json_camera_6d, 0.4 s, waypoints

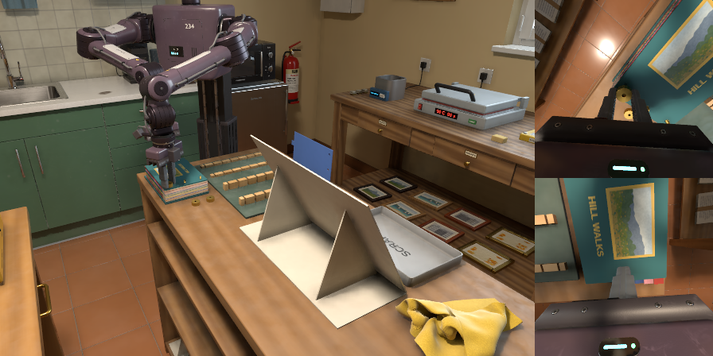R -349 -67 1377, 9 95 29, -86 22 -46, 0. L -300 12 1214, 0 90 43, 45 -39 81, 24. Base. Camera 603, 0 -90 -43
{"right": {"position": [-0.349, -0.067, 1.377], "rotation": [0.506, 0.209, -0.837, -0.858, 0.223, -0.463], "gripper": 0.000}, "left": {"position": [-0.300, 0.012, 1.214], "rotation": [-0.894, -0.192, 0.406, 0.449, -0.386, 0.806], "gripper": 0.024}, "base": [0.000, 0.000, 0.000]}

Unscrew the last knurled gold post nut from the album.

{"right": {"position": [-0.349, -0.067, 1.377], "rotation": [0.494, 0.216, -0.842, -0.865, 0.217, -0.452], "gripper": 0.000}, "left": {"position": [-0.302, 0.011, 1.215], "rotation": [-0.885, 0.204, -0.418, -0.465, -0.384, 0.798], "gripper": 0.020}, "base": [0.000, 0.000, -0.001]}
